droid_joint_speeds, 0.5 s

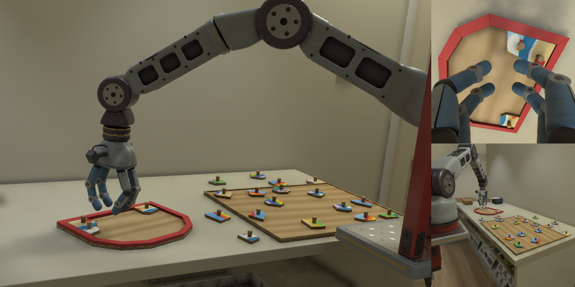R joints -52 58 66 0 55 18, 713 565 67, 0 1 -100, 83 56 0, 29, tips 18 -23 146, 18 22 146, -18 21 146, -18 -21 146. Torso joints 429. Camera -451 1001 478, 84 -50 -20, -49 -87 9

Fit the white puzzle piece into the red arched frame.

[0.13, -0.48, 1.04, 0.02, -0.56, -1.43, 0.78, 0.000, 0.000, 0.000, 0.000, 0.000, 0.000, 0.000, 0.000, 0.000, 0.000, 0.000, 0.000, 0.000]
